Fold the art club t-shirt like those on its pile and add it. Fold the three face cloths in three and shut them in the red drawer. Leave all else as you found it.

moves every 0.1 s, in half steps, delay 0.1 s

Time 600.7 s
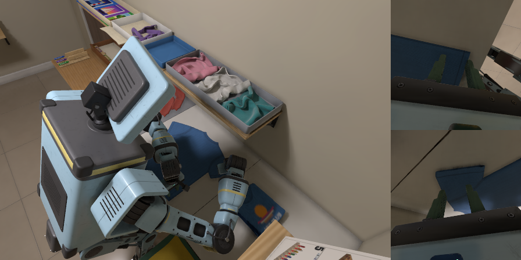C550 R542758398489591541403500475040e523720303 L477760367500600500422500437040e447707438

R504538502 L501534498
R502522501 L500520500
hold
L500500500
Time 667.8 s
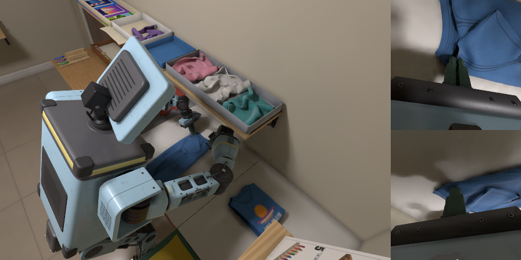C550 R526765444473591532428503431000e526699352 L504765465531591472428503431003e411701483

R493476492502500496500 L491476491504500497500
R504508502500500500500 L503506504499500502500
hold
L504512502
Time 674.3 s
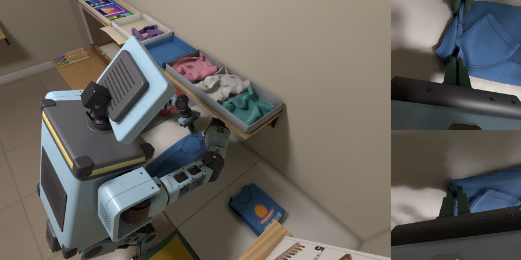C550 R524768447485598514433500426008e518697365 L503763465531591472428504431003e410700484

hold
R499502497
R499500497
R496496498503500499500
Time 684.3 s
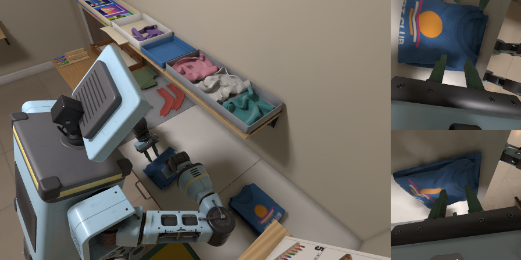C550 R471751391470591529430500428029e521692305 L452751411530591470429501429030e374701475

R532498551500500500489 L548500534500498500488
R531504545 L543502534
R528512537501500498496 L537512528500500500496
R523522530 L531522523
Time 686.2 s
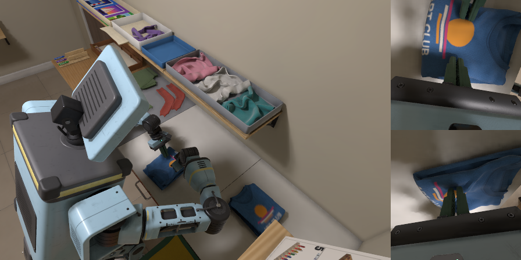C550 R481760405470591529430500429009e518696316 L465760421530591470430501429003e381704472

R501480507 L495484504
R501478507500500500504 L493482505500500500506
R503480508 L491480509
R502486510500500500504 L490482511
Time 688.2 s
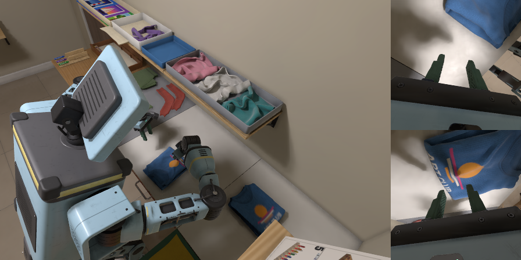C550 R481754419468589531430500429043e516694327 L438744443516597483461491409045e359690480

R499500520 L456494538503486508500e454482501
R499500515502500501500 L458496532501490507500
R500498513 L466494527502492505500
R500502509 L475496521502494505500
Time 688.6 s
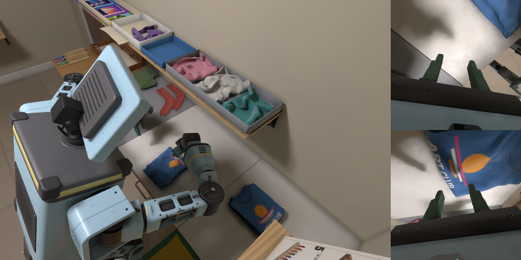C550 R481754423468589532430500429050e515694330 L429743451512598486470490405050e349686480

R500500504 L488498510
R499500502 L496500503
L500500500500500500500
hold
R500502500
R503514499
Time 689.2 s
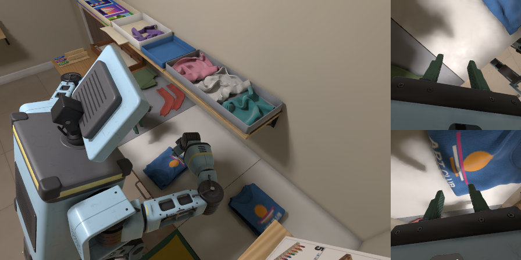C550 R481754424468589532430500429050e514695331 L426742453511598487472490404050e346685479

R504530497
R503538495
R505538496
R504536497e495512502
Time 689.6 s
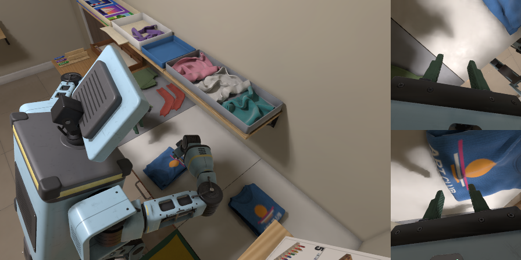C550 R481759423468589532430500429050e513697331 L426742453511598487472490404050e346685479

R502534496497500501500e495510502
R501520498e497506501
R499508497500500500500
R500500500
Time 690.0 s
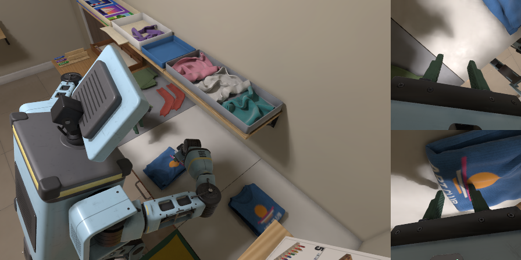C550 R482766423467589531430499429049e512700331 L426742453511598487472490404050e346685479

hold
hold
R500502500
R499504502
R497506501
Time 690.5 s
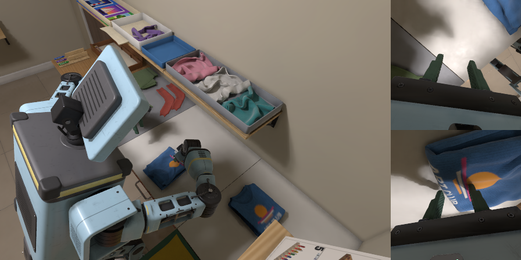C550 R482766423468589532430500429049e512700331 L426742453511598487472490404050e346685479

R497506501
R499506502
R499506502
hold
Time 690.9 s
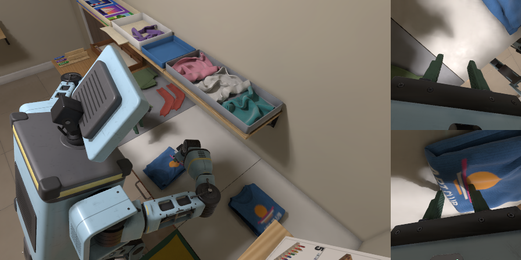C550 R482767423467589532430500429050e512701331 L426742452511598487472490404050e346685479

hold
R499506502
hold
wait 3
R498506499500500500495
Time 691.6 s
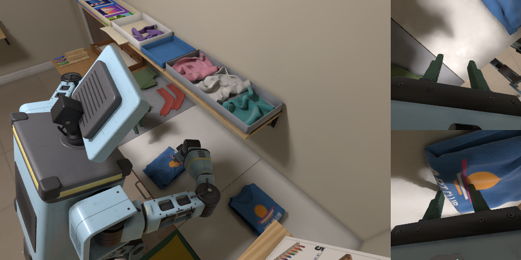C550 R481767423467589531430499429050e512701332 L426742452511598487472490404050e346685479

R496506498
R497504496501500498494
R497506496
R497506496500502500494
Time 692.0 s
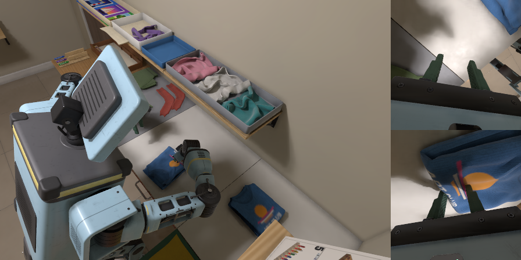C550 R481767423467589532430500429039e512701331 L426742452511598487472490404050e346685479

hold
R497506496500500500494
R496506495
R497506496501500498495
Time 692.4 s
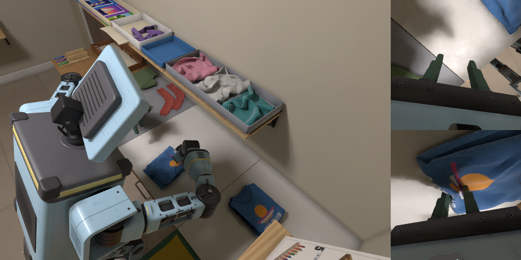C550 R480767422467589532430499429027e512701331 L426742452511598487472490404050e346685479

R496506495
R497506496498500499494
R496506495
R497506496500500500493
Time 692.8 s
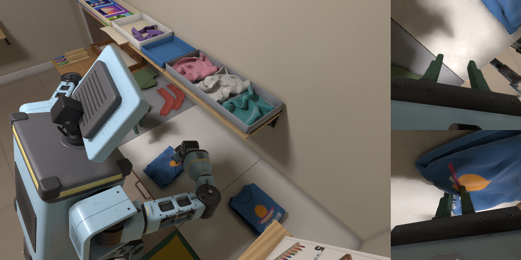C550 R479767422467589531430499429017e512701330 L426742452511598487472490404050e346685479

R496506495
R496506495500500500495
R497508494
R497508494
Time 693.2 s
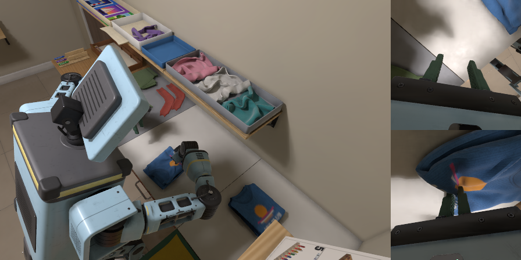C550 R479767421467589532429500429009e513701330 L426742452511598487472490404050e346685479

R497506494
R496506495
hold
hold
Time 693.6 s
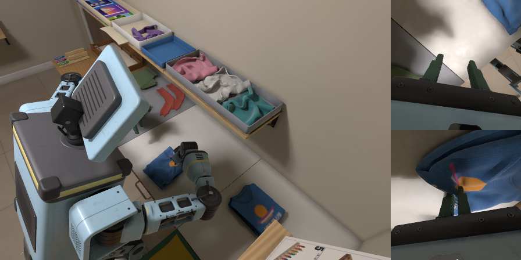C550 R478767420467589532429500429009e513701329 L426742452511598487472490404050e346685479

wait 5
R498496499
R497488496
R497480496
R497472496
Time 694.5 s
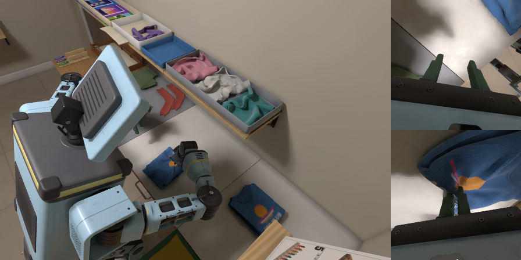C550 R478765420467589532430499429008e513700329 L426742453511598487472490404050e346685479

R497464496
R498464499
R496464498
R497466496
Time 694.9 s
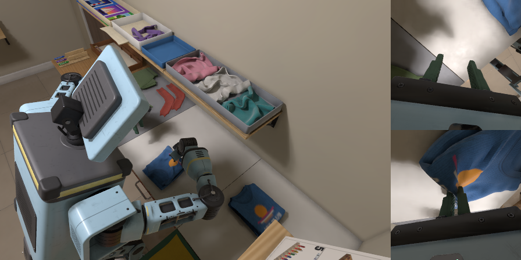C550 R477758419467589532430500429008e515697328 L426742453511598487472490404050e346685479

R496464495
R497464494
R495466493e508476497
R494466495
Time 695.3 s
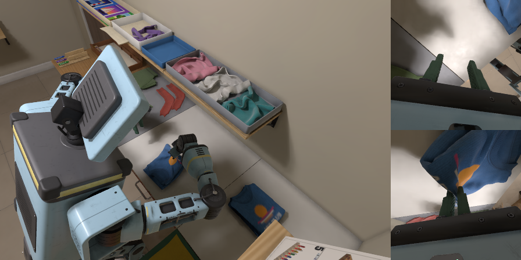C550 R476750418467589532429499429008e516694327 L426742453511598487472490404050e346685479

R494472495
R496478495
hold
R500496500
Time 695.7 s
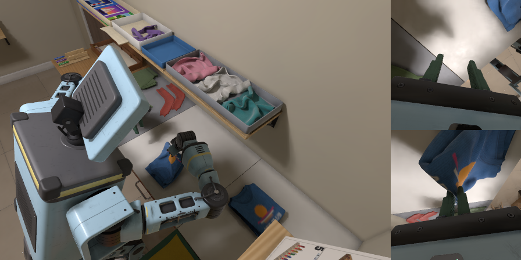C550 R475744417467589532430500429008e517690326 L426742453511598487472490404050e346685479

hold
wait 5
R502500496 B500502500
R504500493 B501504500
R504500488 B502506500
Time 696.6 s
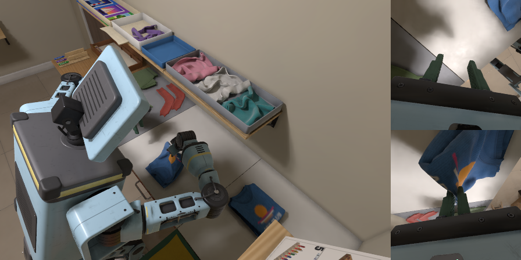C550 R475744417467589532430499429008e517690326 L426742453511599487472490404050e346685480

R505500487 B503507500
R507502481 B503509500
R509500478 B503511500
R509500478 B503513500
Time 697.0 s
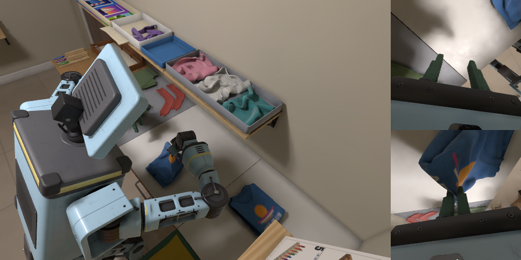C550 R475744417467589532430499429008e517690326 L425742456511598487472490404050e345685483

R510500476 B504514500
R512502472 B504515500
R512500472 B505515499
R512500472 B505515499
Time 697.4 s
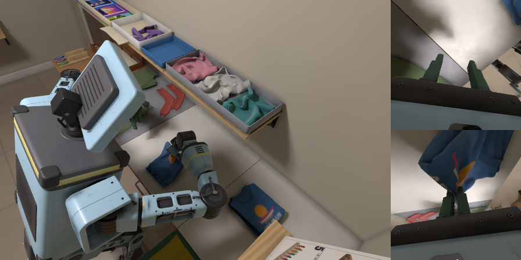C550 R475744417467589532429500429008e516690326 L423742461511598487472490404050e342685488

R512500472 B504515500
R512500472500498500500 B504514500
R509498473 B504513500
R510500476e503490477 B504512500
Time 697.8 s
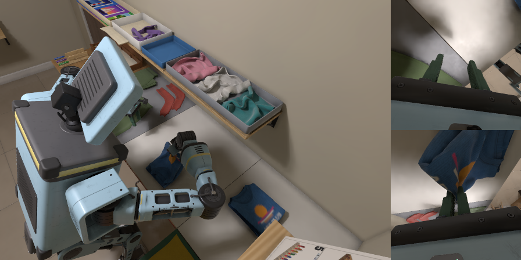C550 R475744417467589532430500429008e514690325 L420742468511598486472490405050e340685495

R510500480 B503512500
R507500481 B503510500
R504500484 B502508500
R506500488 B502506500
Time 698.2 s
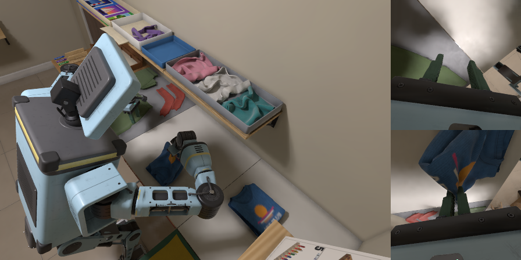C550 R475744417467589532430500429008e513689325 L418742473511598486472490405050e338685499

R505500491 B501504500
hold
hold
hold
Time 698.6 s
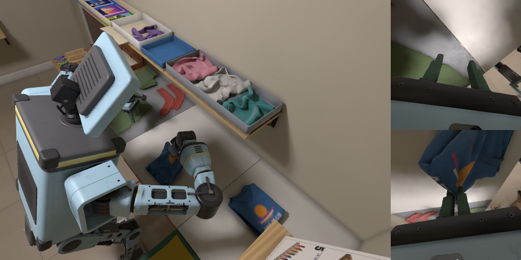C550 R475744417467589532430500429008e512688325 L417742474511598486472490405050e337685501

hold
R502500501
hold
hold
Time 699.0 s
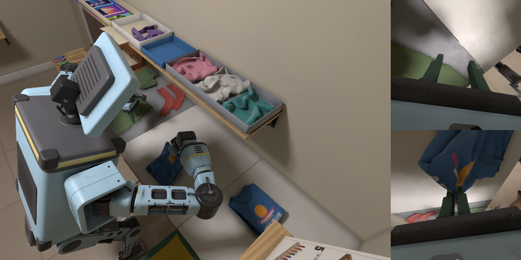C550 R475744417467589532430500429008e512688325 L417742474511598487472490405050e337685501

R496494498
R494488495
R492482494
R491480491500502500500
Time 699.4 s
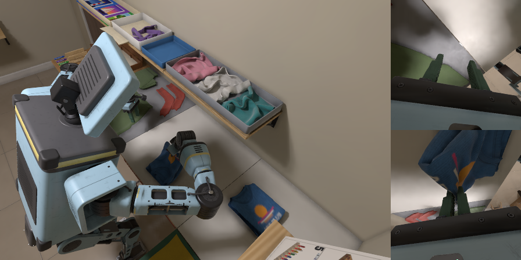C550 R474743417467589532430500429008e512688325 L417742474511598487472490405050e337685501

R489476490
R487472486500502500500
R486470484500502500500
R488468485
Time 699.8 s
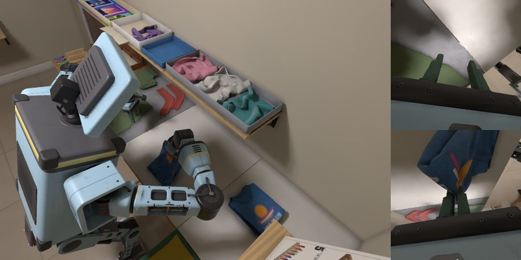C550 R472738414468589532429500430008e513686323 L417742474511598487472490405050e337685501

R489464483500502500500
R490462481500504500500
R490458481500506500500
R490454479500506500500
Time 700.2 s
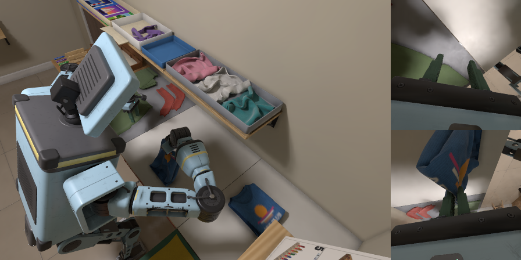C550 R470730411469589533428500431008e513682320 L417742474511598486472490405050e337685501

R495452475500508500500e501470476
R500450473500512500500e500468469
R504452471500514500500e498472465
R508454468499514502500
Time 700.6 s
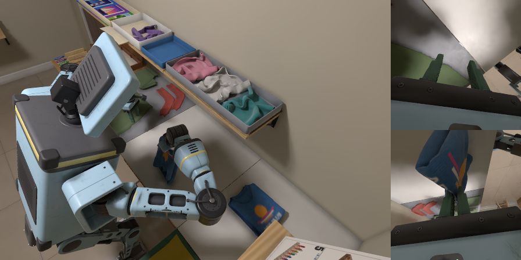C550 R469720405471589535423500436008e513677315 L417742474511598486472490405050e337685501

R511462470499512502500
R516472474500512500500
R520480474500516500500
R524484476500520500500
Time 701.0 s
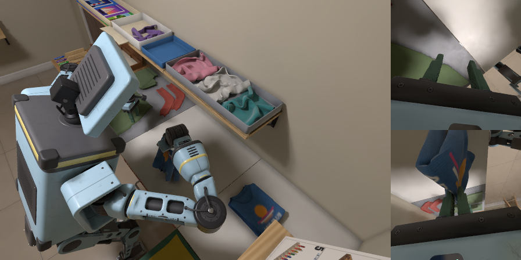C550 R471712399475589538417500444008e512673307 L417742474511598486472490405050e337685501

R528488476500522500500
R530488477500522500500
R532490478500522500500
R535490480500522500500
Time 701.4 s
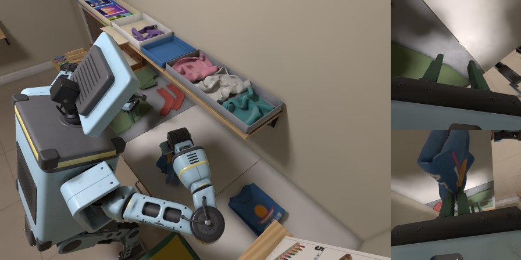C550 R477709394481589542409500458008e510671298 L417742474511598486472490405050e337685501

R538492479500522500500
R541492478498524499500
R542494479498524499500
R542494479500522500500
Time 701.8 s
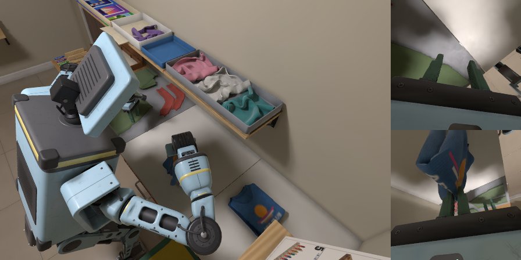C550 R485707389488589544403500474008e507671291 L417742474511598486472490405050e337685501

R542494479500522500500
R542494479500522500500
R541496481500522500500
R541496483500520500500
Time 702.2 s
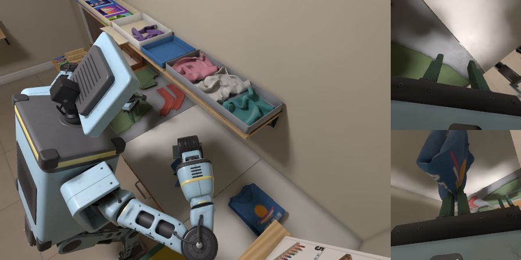C550 R494705385496589545400500491008e505671284 L417742474511598487472490405050e337685501

R526498489500512500500
hold
R500500500
hold
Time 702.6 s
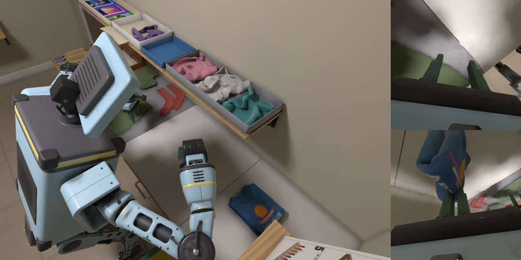C550 R500705382500589546400500500008e503671281 L417742474511598487472490405050e337685501

hold
hold
hold
hold
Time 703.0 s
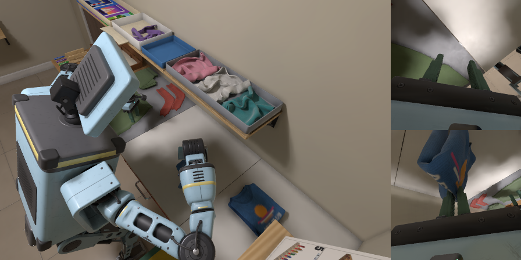C550 R500705382500589546400500500008e503671281 L417742474511598487472490405050e337685501

hold
hold
hold
hold
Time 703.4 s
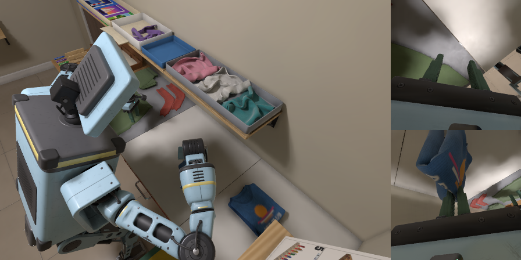C550 R500705382500589546400500500008e503671281 L417742474511598487472490405050e337685501

hold
hold
hold
hold
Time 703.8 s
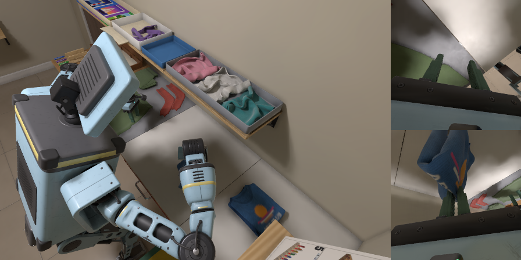C550 R500705382500589546400500500008e503671281 L417742474511598487472490405050e337685501

hold
hold
hold
hold
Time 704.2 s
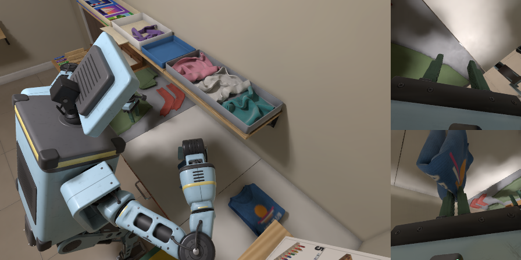C550 R500705382500589546400500500008e503671281 L417742474511598487472490405050e337685501

hold
R517498493500510500500
R533498484500520500500
R541498481500522500500
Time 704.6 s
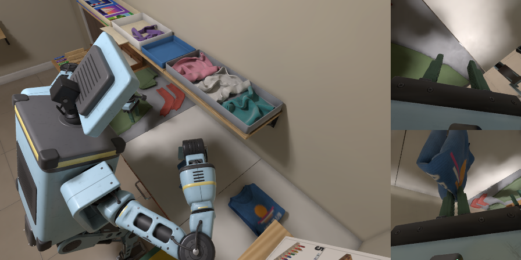C550 R501705382501589545400500503008e503671281 L417742474511598487472490405050e337685501

R544498485500524500500
R545496487500524500500
R548496486500522500500e496492495
R549496487501522498500
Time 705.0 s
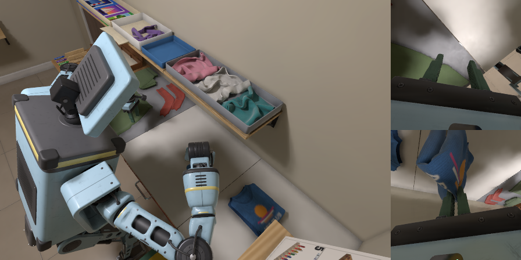C550 R510705378509589545402499520007e501671278 L417742474511598487472490405050e337685501

R549496487501522498500
R550498490500522500500
R550500490500522500500
R550500490498522499500
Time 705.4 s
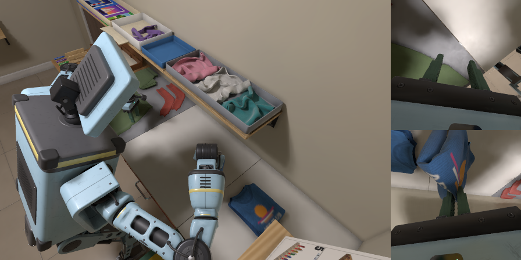C550 R521704375516589543407500536007e501670277 L417742474511598487472490405050e337685501

R552500491498524499500
R551500493500522500500
R552500491500522500500
R552500491501522498500
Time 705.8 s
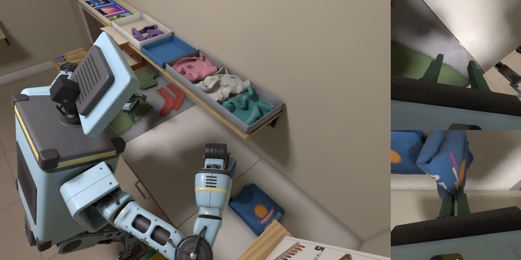C550 R532704374523589539414500551007e501670279 L417742474511598487472490405050e337685501

R552500491501522498500
R548500491500520500500
R545498492500518500500
R543498495500516500500
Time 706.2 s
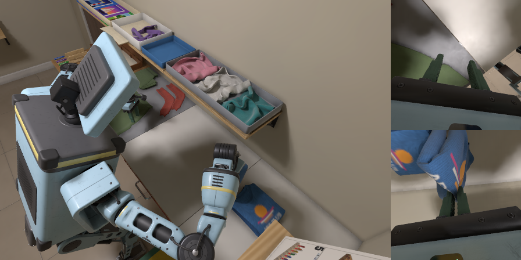C550 R544704372529589535423500564007e503671281 L417742474511598487472490405050e337685501

R540498496498514499500
R538500497498512499500e507492513
R532498499501510498500
R530498500501510498500
